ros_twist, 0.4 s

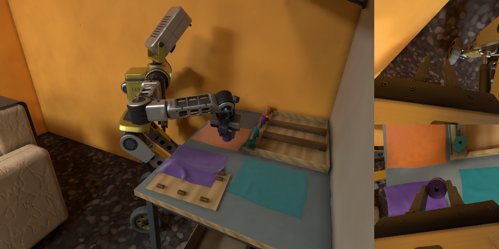R 356 -435 870, 19 47 -86, 92 -39 -1, 40. L 30 288 510, -8 14 -99, 11 -98 -15, 30. Base. Camera 173 -1263 1321, 2 90 -44, 100 -3 -1

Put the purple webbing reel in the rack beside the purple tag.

right_twist: {linear: {x: 0.125, y: 0.119, z: 0.000}, angular: {x: -0.21, y: 0.08, z: -0.09}}
right_gripper: {position: 0.035}
left_twist: {linear: {x: 0.000, y: 0.000, z: 0.000}, angular: {x: 0.00, y: 0.00, z: 0.00}}
left_gripper: {position: 0.030}
cmd_vel: {linear: {x: 0.000, y: 0.000}, angular: {z: 0.000}}
